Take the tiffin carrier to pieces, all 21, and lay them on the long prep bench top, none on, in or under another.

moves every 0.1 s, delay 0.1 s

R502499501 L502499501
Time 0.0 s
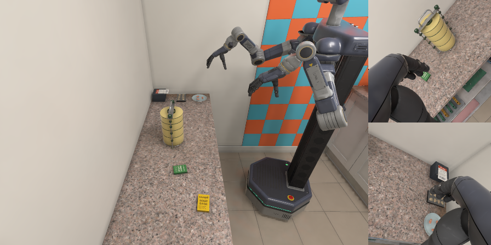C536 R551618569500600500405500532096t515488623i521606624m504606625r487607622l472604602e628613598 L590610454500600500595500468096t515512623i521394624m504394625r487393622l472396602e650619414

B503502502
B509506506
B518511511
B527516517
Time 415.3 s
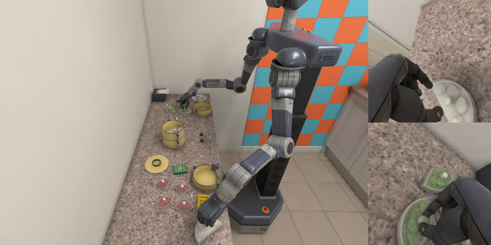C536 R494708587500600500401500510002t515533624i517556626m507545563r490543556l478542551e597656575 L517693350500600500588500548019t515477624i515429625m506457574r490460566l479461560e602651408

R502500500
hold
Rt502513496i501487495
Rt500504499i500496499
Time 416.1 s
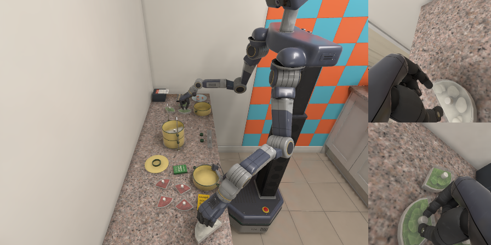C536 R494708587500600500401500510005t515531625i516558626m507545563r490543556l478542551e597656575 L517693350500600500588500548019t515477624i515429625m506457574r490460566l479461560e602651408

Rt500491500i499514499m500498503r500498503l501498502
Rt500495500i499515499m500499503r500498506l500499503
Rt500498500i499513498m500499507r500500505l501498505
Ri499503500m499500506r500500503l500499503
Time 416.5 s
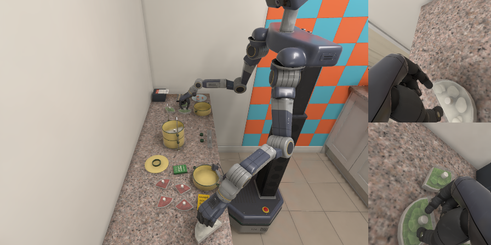C536 R494708587500600500401500510018t515524625i515571625m507544566r490541560l478541554e597656575 L517693350500600500588500548019t515477624i515429625m506457574r490460566l479461560e602651408

R500498501i500497500m499500506r500500502
R501490501i500495501m500500505r500500502l500500502
R501481500t500502500i500499500r500499504l501499504
R501473499t501507498i501496499m500500501r500499502l501500502e499497507
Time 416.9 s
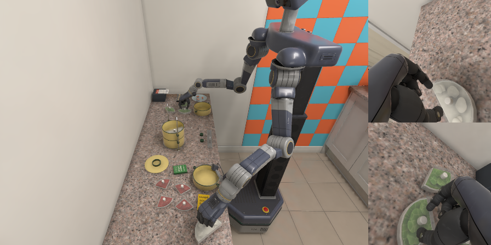C536 R494706587500600500401500510017t515525625i515570625m506543572r490541563l478540556e597656575 L517693350500600500588500548019t515477624i515429625m506457574r490460566l479461560e602651408

R502468497t500499500i500499500m500500501r500500502l500500502
R503467488499498500500r500500501
R505470478499496500500
R508478468500494500500
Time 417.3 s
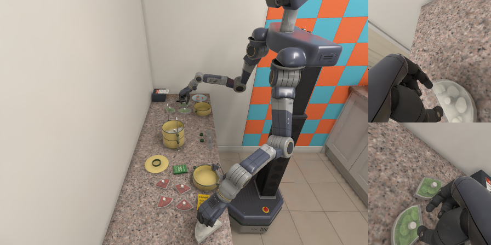C536 R495691583500600499400500508015t515526624i515569625m507543574r490541566l479539560e597655577 L517693350500600500588500548019t515477624i515429625m506457574r490460566l479461560e602651408

R511485459500493499500
R512487456500492499500
R511488456500492500500e502503493
R512488457500492500500e501502494
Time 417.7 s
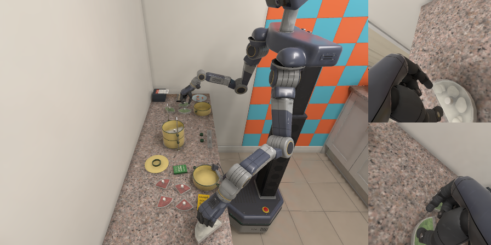C536 R499684565500600500400500497016t515525624i515569625m507543575r490540566l479539560e599657572 L517693350500600500588500548019t515477624i515429625m506457574r490460566l479461560e602651408

R513488456499492500500e500502494
R512488456499493500500
R511488456500492500500
R510489456500492500500
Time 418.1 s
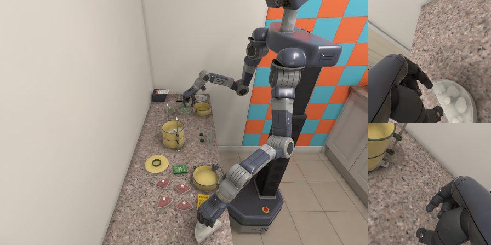C536 R504679545500600500401500486016t515525624i515569625m507543575r490540566l479539560e598658569 L517693350500600500588500548019t515477624i515429625m506457574r490460566l479461560e602651408

R510489456500493500500
R510488457500492500500
R510487457499492500500
R510488456499493500500e475492504
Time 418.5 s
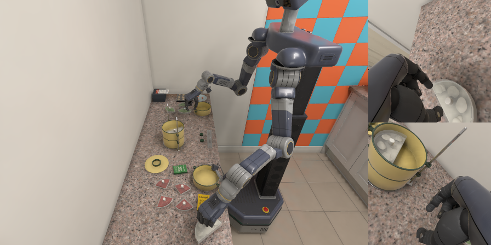C536 R508674525500600500403500474016t515525624i515569625m507543575r490540566l479539560e591657569 L517693350500600500588500548019t515477624i515429625m506457574r490460566l479461560e602651408

R508489456500493500500
R499492460500494500500
R490495464499495500500
R481496471499496500500
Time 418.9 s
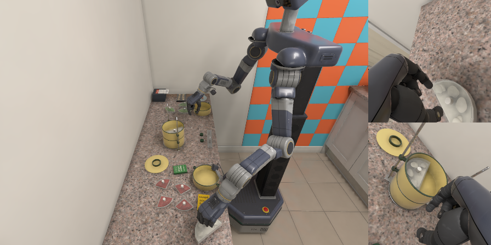C536 R509670508500600500406500466016t515525624i515569625m507543575r490540566l479539560e581653569 L517693350500600500588500548019t515477624i515429625m506457574r490460566l479461560e602651408

R476497477
R473499484
R472501488
R472501490
